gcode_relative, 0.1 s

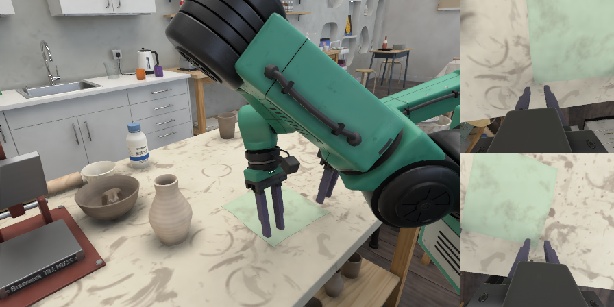R 401 184 44, 12 13 -98, 74 -67 0, 28. L 276 321 45, -18 -14 -97, 63 -78 0, 28. Camera -230 376 444, 91 5 -41, 4 -100 -4

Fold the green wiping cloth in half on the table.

T1 G91 G1 X0.1 Y0.3 Z-8.8 A-0.8 B0.0 C0.0 S28.0
T2 G91 G1 X-0.1 Y0.7 Z-8.1 A-0.3 B-0.2 C0.4 S28.0
